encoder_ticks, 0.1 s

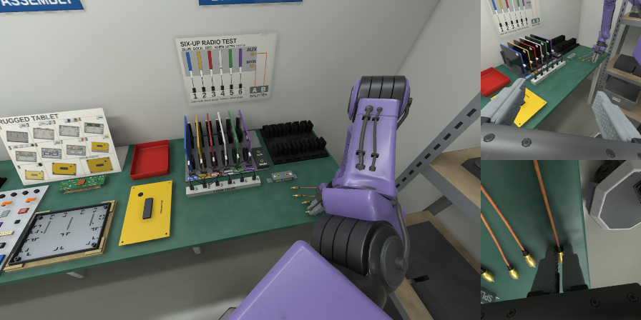R joints 136 54 -53 106 -137 43 -9, 200 -533 818, 21 31 -93, -83 56 0, 11. L joints 149 108 41 127 -14 -76 128, 383 217 1186, 13 -95 -29, -98 -8 -18, 94. Torso joints 818. Base. Head -42 47. Camera 109 -54 1533, 51 -46 -73, -67 -74 0
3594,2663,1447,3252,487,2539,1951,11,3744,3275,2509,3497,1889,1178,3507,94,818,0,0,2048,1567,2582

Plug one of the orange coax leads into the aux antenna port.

3638,2587,1389,3303,491,2570,1931,0,3744,3277,2510,3496,1890,1176,3507,94,818,0,0,2048,1567,2582
